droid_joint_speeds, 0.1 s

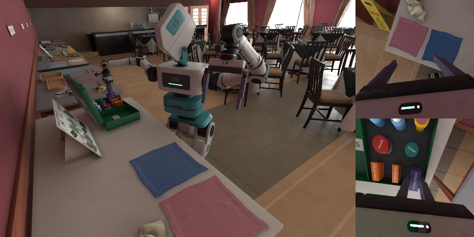R joints 78 130 -82 87 98 -89 -21, 79 -707 905, 0 0 -100, -37 -93 0, 30. L joints 129 57 -87 78 -83 112 -157, 486 400 1188, 31 0 -95, 0 -100 0, 128. Torso joints 301. Base. Camera 1168 597 1500, -76 -44 -48, -48 87 -3

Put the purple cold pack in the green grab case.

[0.03, -0.01, -0.10, 0.01, -0.02, 0.08, 0.01, 0.80, 0.00, 0.00, 0.00, 0.00, 0.00, 0.00, 0.00, 0.00, 0.000, 0.000, 0.000, 0.00]
